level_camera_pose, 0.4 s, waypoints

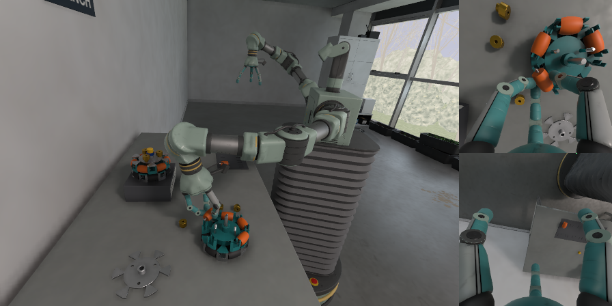R 140 147 1482, 0 100 0, -20 0 -98, 142, tips 0 -82 147, 71 41 147, -71 41 147. L -42 435 535, 26 96 5, 77 -18 -61, 15, tips 0 33 146, 6 -3 145, -6 -3 145. Base. Camera 513, 3 41 91, 100 -7 0
R535537620500600500480500402142t500500500i500500500m500500500 L489609384526596505577482439015t500500500i500500500m500500500 B500500500

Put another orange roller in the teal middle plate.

L490610384515598490579481442001t500489497i489506493m512506493
